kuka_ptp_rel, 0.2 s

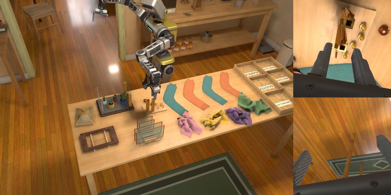R joints 138 76 -120 94 -78 89 -58, 445 -429 316, 28 9 -96, -93 27 -24, 110. L joints 82 11 83 78 -81 -97 -94, 365 585 164, 0 0 -100, -10 -99 0, 34. Torso joints 482. Base. Camera 1031 1755 1449, -33 -64 -69, -90 44 3

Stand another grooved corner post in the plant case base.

R: PTP_REL {A1 0.01, A2 -0.04, A3 0.00, A4 0.02, A5 0.00, A6 0.00, A7 0.05}
L: PTP_REL {A1 -2.26, A2 0.21, A3 1.86, A4 -0.76, A5 1.92, A6 1.96, A7 0.47}
